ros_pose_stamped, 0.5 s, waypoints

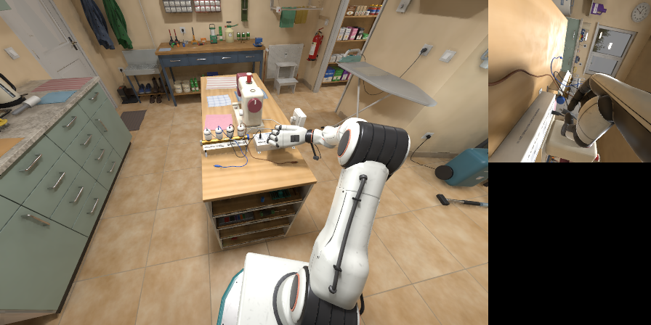R 758 121 114, 74 53 -43, -53 84 11, 0, tips 24 51 155, 26 79 157, 10 63 92, -15 60 82, -31 58 75. Camera 20 168 686, 67 11 -74, 16 -99 0
pose: {position: {x: 0.7579, y: 0.1210, z: 0.1143}, orientation: {x: -0.208, y: 0.818, z: 0.194, w: 0.500}}
gripper: {position: 0.0000}
thumb: {thumb_x: 0.0244, thumb_y: 0.0513, thumb_z: 0.1545}
index: {index_x: 0.0263, index_y: 0.0789, index_z: 0.1567}
middle: {middle_x: 0.0095, middle_y: 0.0626, middle_z: 0.0924}
ring: {ring_x: -0.0148, ring_y: 0.0596, ring_z: 0.0820}
little: {little_x: -0.0312, little_y: 0.0581, little_z: 0.0745}

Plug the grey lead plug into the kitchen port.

pose: {position: {x: 0.8281, y: 0.1381, z: 0.0943}, orientation: {x: -0.241, y: 0.756, z: 0.210, w: 0.571}}
gripper: {position: 0.0004}
thumb: {thumb_x: 0.0254, thumb_y: 0.0546, thumb_z: 0.1533}
index: {index_x: 0.0268, index_y: 0.0755, index_z: 0.1550}
middle: {middle_x: 0.0095, middle_y: 0.0625, middle_z: 0.0925}
ring: {ring_x: -0.0148, ring_y: 0.0596, ring_z: 0.0830}
little: {little_x: -0.0305, little_y: 0.0582, little_z: 0.0748}
